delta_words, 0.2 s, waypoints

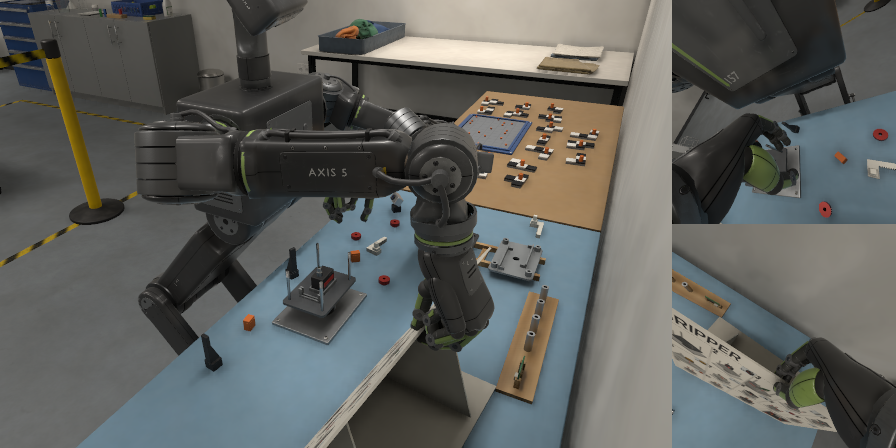R 101 413 466, -41 86 29, 70 50 -51, 0, tips 16 38 124, 24 51 125, 6 51 125, -10 43 56, -22 42 50. L 24 515 937, 1 100 1, 100 -1 -8, 37, tips 15 -21 124, 23 -72 125, 6 -73 125, -10 -40 66, -21 -39 59. Base. Camera 673, -1 50 87, 100 2 0

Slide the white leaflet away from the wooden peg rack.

R left 4 up 2 near 9 tipaway 0t502516494i497490496m499494497r500500500l500500500 L right 0t500501500i500500500m500500500r500500500l499500500 B500500500
